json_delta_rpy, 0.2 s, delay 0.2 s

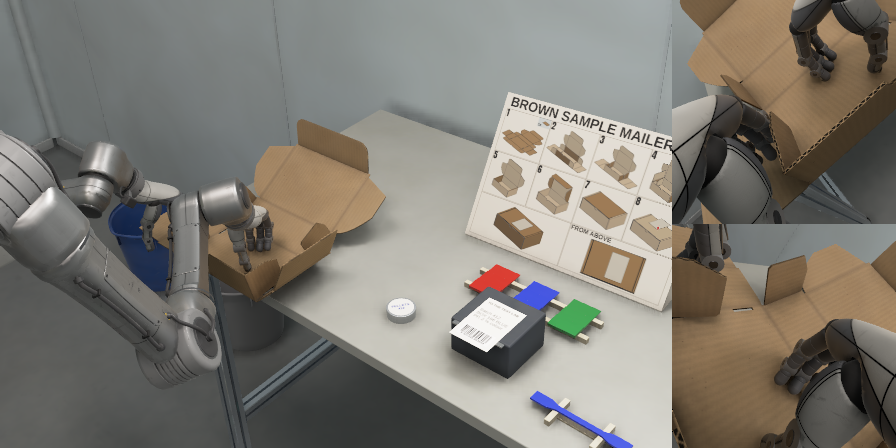R 588 -26 818, 0 0 -100, 85 53 0, 48, tips 13 18 134, 25 83 135, 6 83 135, -11 83 131. L 503 118 845, -6 1 -100, -99 15 6, 78, tips 11 -4 134, 25 -100 135, 7 -97 135, -11 -97 131. Base. Camera -249 -1177 1846, 56 60 -57, 69 -72 -8

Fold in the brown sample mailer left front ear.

{"right": {"grip": 0.48}, "left": {"position": {"x": 0.3, "y": -8.2, "z": 0.1}, "rotation": {"roll": 0.2, "pitch": 0.1, "yaw": 1.2}, "grip": 0.57, "thumb": {"thumb_x": 0.4, "thumb_y": -5.0, "thumb_z": -0.2}, "index": {"index_x": -0.4, "index_y": 4.3, "index_z": 0.0}, "middle": {"middle_x": 0.0, "middle_y": 4.0, "middle_z": 0.0}, "ring": {"ring_x": 0.0, "ring_y": 3.9, "ring_z": 0.0}}}
